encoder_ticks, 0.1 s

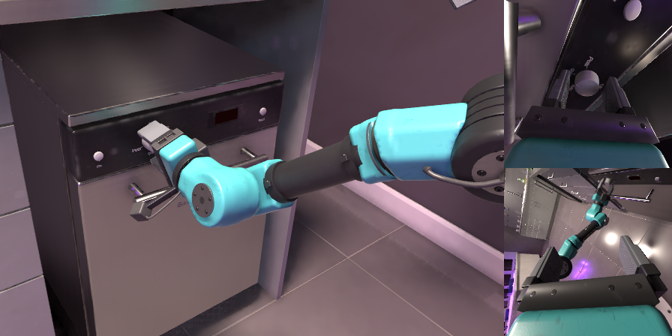R joints 15 27 131 120 39 49, 519 -178 951, 71 56 -43, 20 -75 -63, 94. L joints 0 107 26 -44 -41 -57, 949 37 646, 87 -49 0, 17 29 94, 56. Camera 578 670 1056, 25 -82 -52, -94 -34 9
2219,2355,3538,3416,2493,2602,94,2045,3268,2345,1551,1580,1397,56

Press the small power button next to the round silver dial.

2219,2355,3538,3416,2493,2602,94,2045,3270,2343,1551,1581,1398,58
